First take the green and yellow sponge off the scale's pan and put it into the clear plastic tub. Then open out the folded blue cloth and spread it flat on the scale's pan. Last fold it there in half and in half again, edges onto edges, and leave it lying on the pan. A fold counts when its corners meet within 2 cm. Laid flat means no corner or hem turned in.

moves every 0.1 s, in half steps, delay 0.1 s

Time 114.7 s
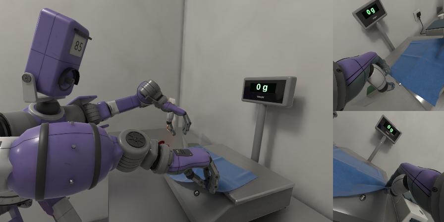C511 R527564337552584511582446518000t514541625i518551626m503548625r488547622e420529286 L517551403515599497401515500030t515476624i521431625m504431625r488430622e468525477

L580510434502510506500e536484429
L580520430500510504500
L580522430500510502500
L580524434500510502500
L576530442500508502500
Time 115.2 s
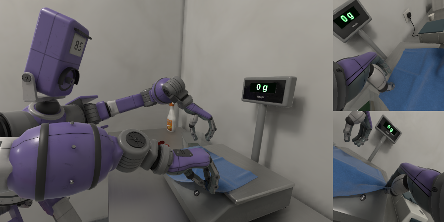C511 R528564337552584511582446518000t514541625i518551626m503548625r488547622e420529286 L538552387507600500401507511030t515476624i521431625m504431625r488430622e478522457

L561542464500506500500e517512446
L542552487
L522546503
L510538504
L504530502
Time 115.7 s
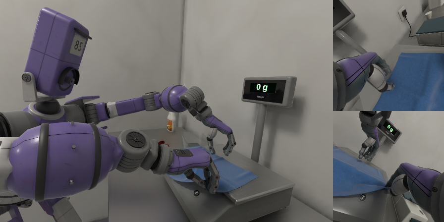C511 R528564337552584511582446518000t514541625i518551626m503548625r488547622e420529286 L551562379506600500401506515030t515476624i521431625m504431625r488430622e482526446

L502526500
L500516502
hold
hold
hold
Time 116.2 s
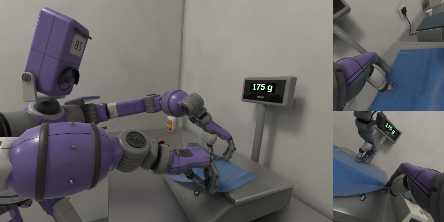C511 R527564337552584511582446518000t514541625i518551626m503548625r488547622e420529286 L552567379506600499401506515029t515475624i521431625m504431625r488430622e483528447

R510502506 L516502504500504502500
R518502514500502500500 L530502509500508502500
R524502519 L538502511500508502500
R524502517500504500500 L536502511500508500500
R524502517 L536502509500510500500
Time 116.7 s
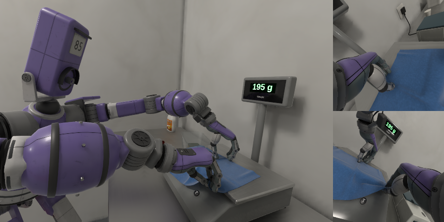C511 R530565339552584511583447517000t514541625i518551626m503548625r488547622e422530289 L556567381505600499402505519030t515476624i521431625m504431625r488430622e483529445

R522500515 L536502509500510500500
R522500515500502500500 L536502511500508500500
R520502515 L532502509500508500500
R514502510500502500500 L522502507
L508502502t500499500
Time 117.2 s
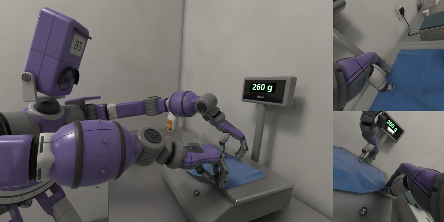C511 R536565344552585510583447516000t514541625i518552626m503548625r488547622e428530295 L565567384504600499404504527030t515476624i521431625m504431625r488430622e484531440

hold
hold
R508502496500498500500 L510502502
R514502492 L522502507500502498500t501499501
R518502490500496500500 L526502507
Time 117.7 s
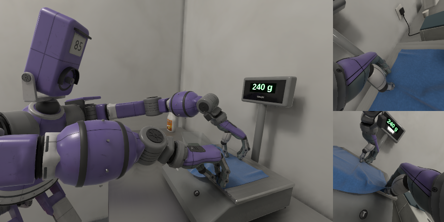C511 R537565344552585510583447516000t514541625i518552626m503548625r488547622e428530296 L567567384504600499404504528030t515476624i521431625m504431625r488430622e484531439

R518502492 L526502509498502496500
R520500493500496500500 L528502507
R518502492 L528502509498500496500
R518500492500496500500 L526502507500502494500
R516502492 L524502509t499500499
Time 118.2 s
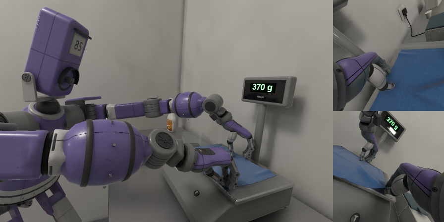C511 R542566342552585512583447518000t514541625i518552626m503548625r488547622e430529299 L574567386506600498405506529029t516475625i521431625m504431625r488431622e485532434

R514500494 L520504509r499495500
L516504506498500500500r498492501
Lr498486501
Lr497484501
L510504508t500501500r497483501
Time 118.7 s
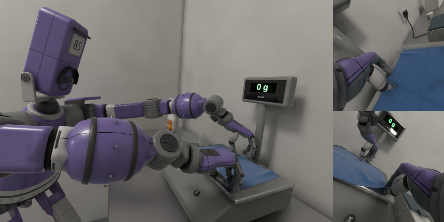C511 R544565341552585512582447519000t514541625i518551626m503548625r488547622e432528301 L576567386510599498405511530029t515475624i521431625m504431625r489441620e485533433

hold
R506504500 Lr496482501
R508506500 Lr496481501
Lt500503501r495480501
Lt501504501r495480501
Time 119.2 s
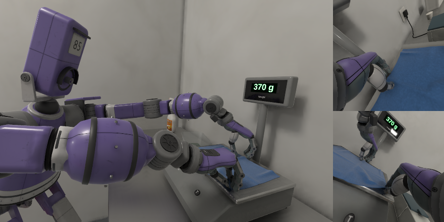C511 R544565341552585512582447519000t514541625i518551626m503548625r488547622e432528301 L576567386510599498405510530027t514473624i521431625m504431625r488436620e485533433

R506504500 Lr496481500
Lt501506501r496482500
hold
hold
Lt501507501
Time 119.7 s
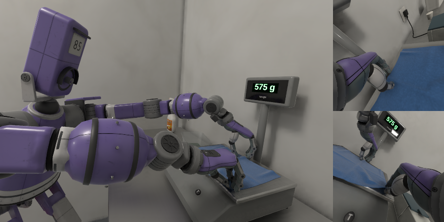C511 R544566341552585512582447519000t514541625i518551626m503548625r488547622e432528301 L576567386510600497405510530027t515473624i521431625m504431625r487429622e485533433

hold
R500502498 L504502504t501508502
R496502494 L500500502r497487499
R494502492 L500500500t501508502
R494504494 Lt500508501r499491500
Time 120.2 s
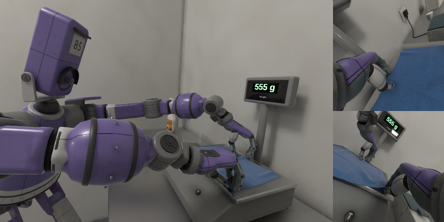C511 R544566340552585512582447519000t514541625i518551626m503548625r488547622e431528300 L575567386509600497405510530028t515474624i521431625m504431625r486426622e485532434

L504502500t500508501r499493500
Lr500494500
Lr500496500
Lr501497500
Lt500505500r501498500
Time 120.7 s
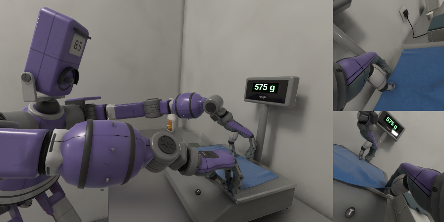C511 R543566339552585512582447519000t514541625i518551626m503548625r488547622e430528299 L575567386509600497405509530031t516477625i521431625m504431625r486424622e485532434

Lt499504500r501499500
R500500500 Lt499502500r501499500
Lt499499500r501500500
Lt500490498i500503499m500501499r501507500
R500500500 Lt500483496i500507498m500503499r500509500
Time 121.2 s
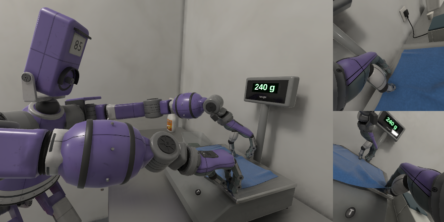C511 R543566340552585512582447519000t514541625i518551626m503548625r488547622e430528299 L576567386509600497405510529034t516480625i521431625m504431625r487426622e485532433

Lt501481495i500508498m500504499
Lt499504501i500497501m500499501r500499499
Lm500497501
Rt502516493i502489496m501499498r499505500
R498498498t501499498i502504500m501510500r500510500 L500500500t500505501r500498500
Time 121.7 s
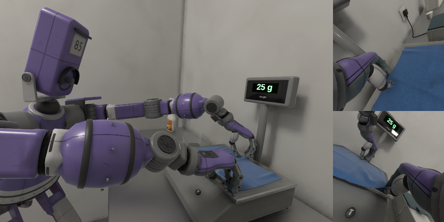C511 R543566340552585512582447519000t514541625i518551626m503548625r488547622e430528299 L576567386508600497405509530024t515471623i521433625m504432625r488432621e485532433

R496498498t500486499i502515500m500520501r500519500
R492496498t500484500i500517500m501516500r500515500 Lt500503500
R488496496t500485501i500515499m501512500r501509499
R482496494t500494500i500506499r500506500
R476498489i500501500m500502500 Lt501502501
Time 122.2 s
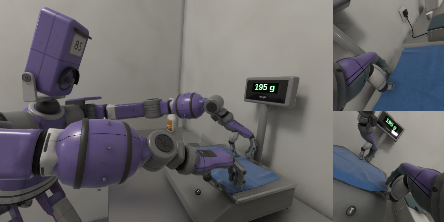C511 R541565339552585512582447519025t515527624i521567626m504566625r487565622e429528297 L576567386508600497405509530029t515475624i521431625m504431625r488430621e485532433

R472498489 L500500500
R472498489 L498488498
R472498491 L494474498
R478498493 L486456494
R484496496 L478446491t500499499e494468510
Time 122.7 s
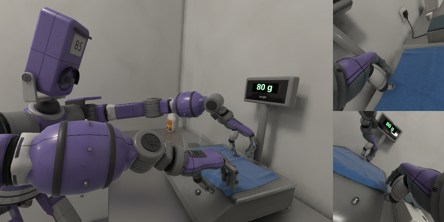C511 R534564336552585512582447519028t515525624i521569626m504569625r487569622e423528291 L575564386508600497405509530031t516477625i521431625m504431625r488430621e485531433

R490498498 L472446489e494462512
L470452491e494470516
L478470493
hold
hold
